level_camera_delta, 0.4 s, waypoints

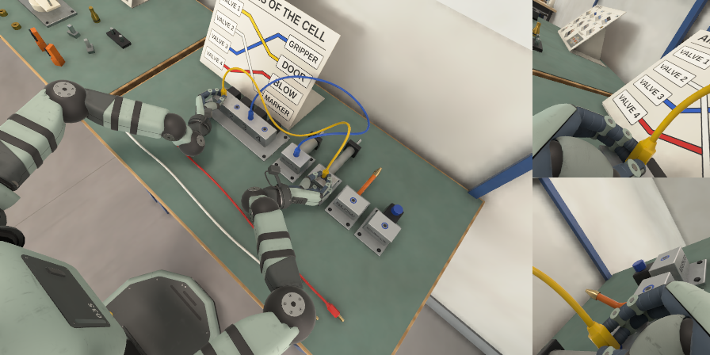R 200 676 352, 60 14 79, 80 0 -60, 10, tips 12 28 104, 21 51 106, 6 51 105, -8 35 53. L -90 679 619, 74 19 65, 67 -2 -75, 7, tips 16 -34 103, 22 -53 106, 10 -53 106, -8 -36 47. Base. Camera 738, 6 89 45, 100 -7 0

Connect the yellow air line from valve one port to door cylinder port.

R500499502500500500491t501505499i499494499m500496499r500500500 L500499501500500500494t502470481i495521490m495519490r500500500 B500500500
